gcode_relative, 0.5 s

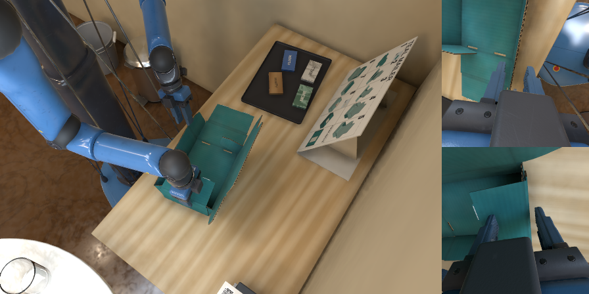R 381 -164 904, 3 8 -100, 7 -99 -8, 61. L 235 53 903, 33 -24 -91, -94 -4 -33, 32. Base. Camera 667 -453 1912, -24 41 -88, 90 44 -4

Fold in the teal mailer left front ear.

T1 G91 G1 X0.5 Y-0.1 Z-0.3 A0.0 B0.0 C0.0 S60.3
T2 G91 G1 X-8.3 Y14.1 Z0.9 A1.3 B1.6 C1.5 S0.0
